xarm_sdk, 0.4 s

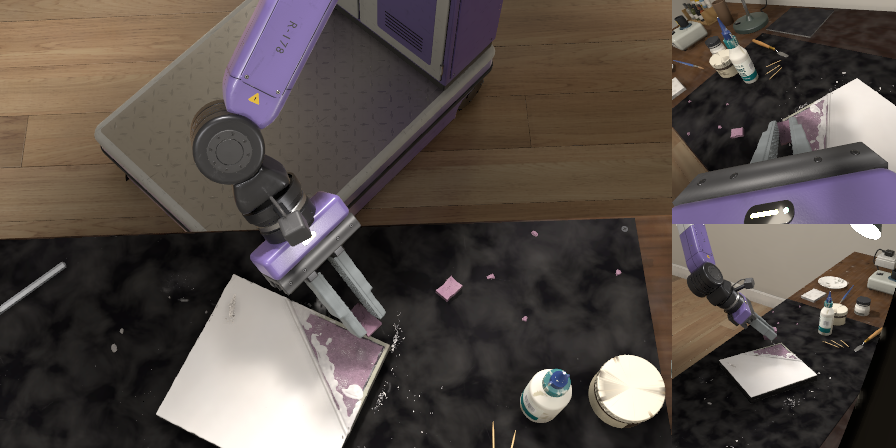R 414 606 62, 1 72 -69, 100 -1 0, 20. Camera 617 820 1017, -25 -30 -92, -69 72 -5
arm.set_servo_cartesian([414.2, 606.4, 61.6, -179.8, -46.4, 89.1])
arm.set_gripper_position(156)

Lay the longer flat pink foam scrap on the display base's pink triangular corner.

arm.set_servo_cartesian([446.6, 613.6, 46.7, -179.8, -46.4, 84.2])
arm.set_gripper_position(112)
